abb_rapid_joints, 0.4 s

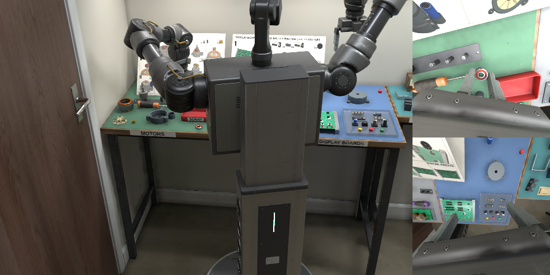R joints -18 140 19 106 -67 43 132, 441 -453 283, 0 0 -100, 0 -100 0, 110. L joints 107 24 -119 84 -70 17 -72, 595 241 60, 1 0 -100, -66 -75 0, 29. Torso joints 654. Base. Camera -1297 297 962, 86 -7 -51, -11 -99 -4
T_ROB_R: MoveAbsJ [-18.0,140.5,19.0,105.6,-66.7,43.0,131.9], vmax, fine, tool0;
T_ROB_R: g_MoveTo 110.0;
T_ROB_L: MoveAbsJ [107.0,23.9,-119.0,84.0,-69.6,17.4,-72.2], vmax, fine, tool0;
T_ROB_L: g_MoveTo 29.1;
Set_torso [654.2];
Set_base [0.0,0.0,0.0];

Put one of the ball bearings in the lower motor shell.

T_ROB_R: MoveAbsJ [-17.9,140.5,19.0,105.7,-66.7,42.9,131.9], vmax, fine, tool0;
T_ROB_L: MoveAbsJ [111.5,38.3,-119.0,101.9,-71.7,13.4,-70.1], vmax, fine, tool0;
T_ROB_L: g_MoveTo 23.0;
